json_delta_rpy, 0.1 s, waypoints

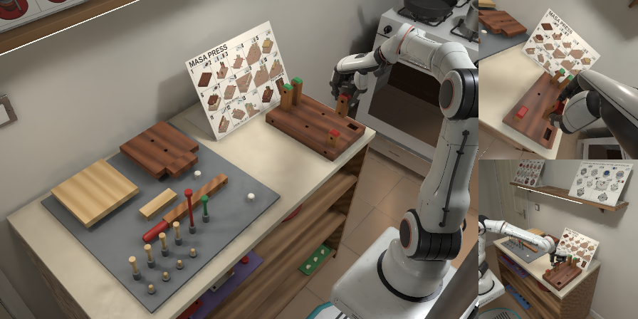R 534 -320 184, 1 1 -100, 100 8 1, 15, tips 21 43 176, 21 94 178, 9 64 89, -14 60 79, -31 60 72. Base. Camera -50 762 1070, 50 -50 -71, -70 -71 1

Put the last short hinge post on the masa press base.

{"arm": {"position": {"x": -17.5, "y": -37.0, "z": -17.3}, "rotation": {"roll": -0.5, "pitch": 0.4, "yaw": 2.2}, "grip": 0.00, "thumb": {"thumb_x": 2.0, "thumb_y": 22.9, "thumb_z": -6.8}, "index": {"index_x": 3.6, "index_y": -22.8, "index_z": -6.8}, "middle": {"middle_x": 0.4, "middle_y": -0.6, "middle_z": 0.4}, "ring": {"ring_x": -0.4, "ring_y": 0.4, "ring_z": -0.1}, "little": {"little_x": 0.8, "little_y": -0.4, "little_z": 0.3}}, "base": {"forward": -0.4, "left": 0.0, "turn_left": 0.0}}
